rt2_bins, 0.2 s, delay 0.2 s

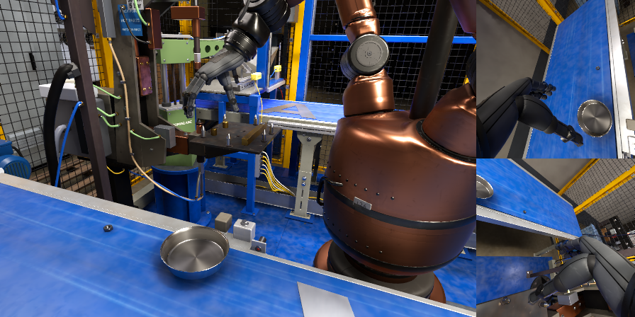R 386 -415 337, 0 0 -100, 100 0 0, 81, tips 13 -10 103, 18 89 104, 3 90 105, -11 90 102. L 543 -59 333, 0 0 -100, -100 0 0, 81, tips 13 10 103, 18 -89 104, 3 -89 105, -11 -90 102. Camera 724 482 463, -37 -84 -38, -92 40 2

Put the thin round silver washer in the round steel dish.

0 128 128 114 128 128 128 0 128 128 128 128 128 128 128 128 128 128 128 128 128 129 114 128 128 128 0 128 128 128 128 128 128 128 128 128 128 128 128
